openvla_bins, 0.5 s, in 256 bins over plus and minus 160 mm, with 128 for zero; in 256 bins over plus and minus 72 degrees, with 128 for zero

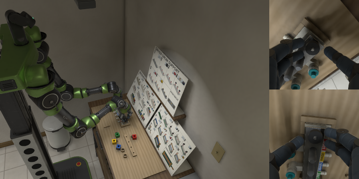R -72 234 1693, -4 76 65, -83 33 -44, 34, tips 0 -26 145, 12 25 147, -12 25 147. L -144 117 1826, -3 77 64, 52 -53 66, 33, tips 0 26 145, 12 -25 147, -12 -25 147. Base. Camera 1353, 4 -76 -65

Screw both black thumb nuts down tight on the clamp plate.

128 132 132 128 128 128 31 128 137 128 128 118 128 128 118 128 129 132 132 128 128 128 29 128 118 128 128 138 128 128 138 128 128 128 128
